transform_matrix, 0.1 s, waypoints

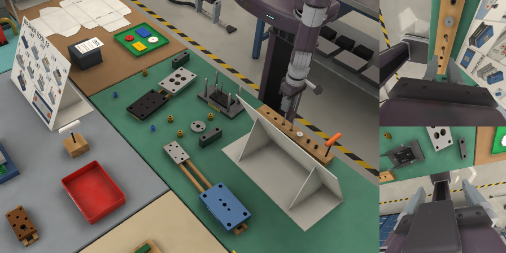R 333 -100 1152, 0 0 -100, 0 -100 0, 94. L 317 360 980, 0 -1 -100, 100 2 0, 26. Base. Camera 1239 919 1974, -42 -53 -74, -78 62 0
right matrix: 1.000 0.000 -0.002 0.333 0.000 -1.000 -0.001 -0.100 -0.002 0.001 -1.000 1.152; gripper: 0.094
left matrix: -0.018 1.000 0.004 0.317 1.000 0.018 -0.009 0.360 -0.009 0.003 -1.000 0.980; gripper: 0.026
base: 0.000 0.000 0.000

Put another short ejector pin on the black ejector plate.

right matrix: 1.000 0.000 -0.001 0.333 0.000 -1.000 0.000 -0.102 -0.001 0.000 -1.000 1.152
left matrix: -0.020 1.000 0.003 0.318 1.000 0.020 -0.001 0.363 -0.001 0.003 -1.000 0.973
